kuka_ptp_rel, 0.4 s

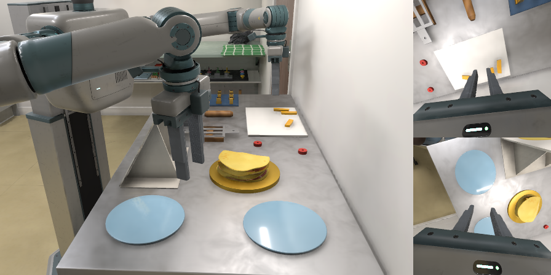R joints 97 54 -85 101 -80 95 -131, 600 -312 150, 0 11 -99, 0 99 11, 50. L joints 93 62 -85 111 -89 95 -117, 562 377 112, 5 1 -100, -25 97 0, 27. Torso joints 658. Camera 913 -831 478, -43 81 -41, 89 46 -2

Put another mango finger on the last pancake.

R: PTP_REL {A1 -0.03, A2 -0.04, A3 -0.01, A4 -0.10, A5 -0.01, A6 -0.01, A7 -0.06}
L: PTP_REL {A1 -4.25, A2 4.60, A3 -0.71, A4 -1.67, A5 -3.03, A6 -4.03, A7 -6.32}
